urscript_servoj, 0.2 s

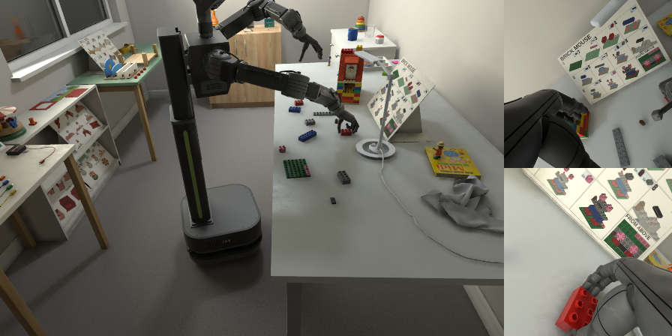R joints 79 36 -109 76 45 -50 83, 640 -237 759, 0 0 -100, 95 -30 0, 51, tips 13 6 105, 20 70 105, 5 70 105, -8 34 55, -18 33 50. L joints 116 11 -98 96 78 -81 86, 516 -58 1070, 0 0 -100, -100 0 0, 81, tips 13 10 103, 18 -89 104, 3 -90 105, -11 -90 102, -24 -88 86. Torso joints 670. Base. Camera -93 -1553 1527, 16 82 -55, 97 -23 -6
servoj([1.3799, 0.6320, -1.9072, 1.3204, 0.7800, -0.8772, 1.4557]) # right
rq_move(93) # right
set_thumb([0.013, 0.006, 0.105]) # right
set_index([0.020, 0.070, 0.105]) # right
set_middle([0.005, 0.070, 0.105]) # right
set_ring([-0.008, 0.034, 0.055]) # right
set_little([-0.018, 0.033, 0.050]) # right
servoj([2.0296, 0.1897, -1.7172, 1.6676, 1.3666, -1.4122, 1.5081]) # left
rq_move(0) # left
set_thumb([0.013, 0.010, 0.103]) # left
set_index([0.018, -0.089, 0.104]) # left
set_middle([0.003, -0.090, 0.105]) # left
set_ring([-0.011, -0.090, 0.102]) # left
set_little([-0.024, -0.088, 0.086]) # left
set_torso([0.670])
set_base([0.000, 0.000, 0.0000])

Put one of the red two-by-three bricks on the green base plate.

rq_move(122) # right
set_thumb([0.013, 0.012, 0.105]) # right
set_index([0.020, 0.067, 0.105]) # right
set_middle([0.005, 0.066, 0.105]) # right
set_base([0.000, 0.000, -0.0004])
